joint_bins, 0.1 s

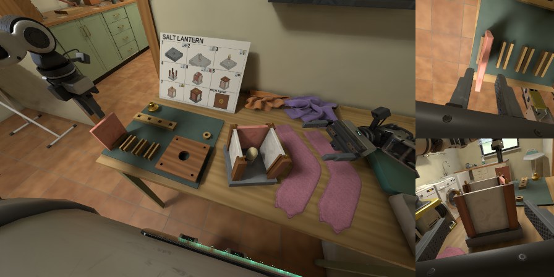R joints 57 50 -75 55 -16 101 -111, 437 -236 142, -28 96 -1, 96 28 0, 110. L joints 121 89 -118 105 92 -93 10, 357 457 168, 0 0 -100, -11 -99 0, 32. Torso joints 464. Base. Head 14 52. Camera 113 18 470, 60 15 -79, 24 -97 0

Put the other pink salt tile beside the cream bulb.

128 128 128 128 128 128 128 255 124 128 126 128 126 134 128 73 128 128 128 128 128 128
